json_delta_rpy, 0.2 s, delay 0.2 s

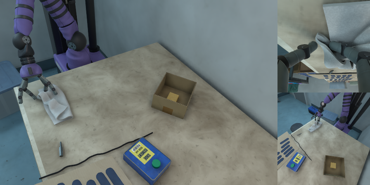R 346 -312 31, 61 -9 -79, 15 99 0, 19, tips 19 -17 147, 18 17 146, -18 75 147, -18 -74 147. Camera 1158 -376 801, -55 44 -71, 56 83 8

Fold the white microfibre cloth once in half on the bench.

{"arm": {"grip": 0.00, "thumb": {"thumb_x": 0.0, "thumb_y": 10.2, "thumb_z": -2.8}, "index": {"index_x": 0.0, "index_y": -6.7, "index_z": -2.6}}}
